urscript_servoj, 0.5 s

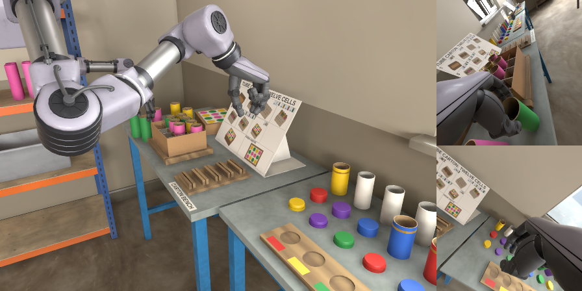R joints -6 49 132 34 -79 32, 438 -380 1133, 1 1 -100, 100 -1 1, 21, tips 15 29 124, 22 65 125, 5 65 125, -11 40 66, -27 37 60. L joints -7 42 91 77 -67 -69, 378 427 896, 0 0 -100, -50 87 0, 44, tips 15 -16 124, 23 -76 126, 5 -75 125, -11 -40 63, -27 -38 57. Torso joints 618. Base. Camera 36 -1027 1374, 41 82 -40, 89 -46 -4
servoj([-0.1055, 0.8564, 2.3099, 0.5946, -1.3825, 0.5534]) # right
rq_move(200) # right
set_thumb([0.015, 0.029, 0.124]) # right
set_index([0.022, 0.065, 0.125]) # right
set_middle([0.005, 0.065, 0.125]) # right
set_ring([-0.011, 0.040, 0.066]) # right
set_little([-0.027, 0.037, 0.060]) # right
servoj([-0.1248, 0.7392, 1.5812, 1.3392, -1.1641, -1.2069]) # left
rq_move(138) # left
set_thumb([0.015, -0.016, 0.124]) # left
set_index([0.023, -0.076, 0.126]) # left
set_middle([0.005, -0.075, 0.125]) # left
set_ring([-0.011, -0.040, 0.063]) # left
set_little([-0.027, -0.038, 0.057]) # left
set_torso([0.618])
set_base([0.000, 0.000, 0.0000])

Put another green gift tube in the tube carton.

servoj([-0.1038, 0.8520, 2.3099, 0.5929, -1.3854, 0.5510]) # right
set_little([-0.027, 0.038, 0.059]) # right
servoj([-0.1505, 0.7905, 1.6450, 1.3680, -1.1544, -1.1542]) # left
rq_move(178) # left
set_thumb([0.016, -0.028, 0.123]) # left
set_index([0.023, -0.070, 0.125]) # left
set_middle([0.005, -0.068, 0.123]) # left
set_ring([-0.011, -0.041, 0.058]) # left
set_little([-0.027, -0.038, 0.053]) # left
set_base([0.000, 0.000, -0.0001])
